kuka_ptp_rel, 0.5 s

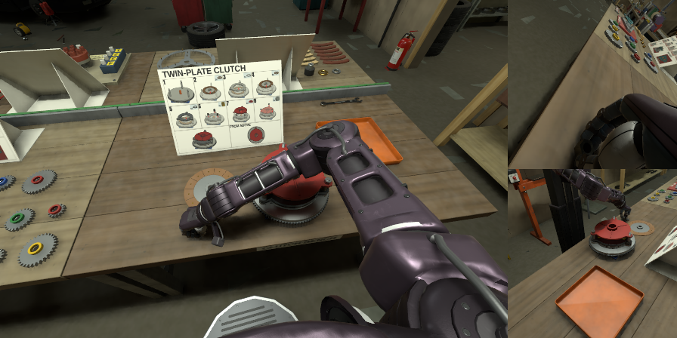R joints 76 19 -116 107 42 -33 38, 377 92 863, 0 0 -100, 28 96 0, 11, tips 12 27 105, 20 51 105, 6 50 105, -8 36 47, -18 35 43. Torso joints 734. Base. Head -13 52. Camera 124 -19 1448, 60 -14 -79, -23 -97 0

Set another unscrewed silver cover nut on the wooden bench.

PTP_REL {A1 -0.04, A2 -0.04, A3 0.01, A4 -0.05, A5 -0.01, A6 0.00, A7 0.01}
GRIP(30.4)
SET_thumb({thumb_x 0.0, thumb_y -11.5, thumb_z 0.7})
SET_index({index_x 0.6, index_y 11.5, index_z 0.7})
SET_middle({middle_x 0.6, middle_y 11.5, middle_z 0.5})
SET_ring({ring_x 0.1, ring_y 0.0, ring_z 2.8})
SET_little({little_x -0.1, little_y -1.2, little_z 2.4})
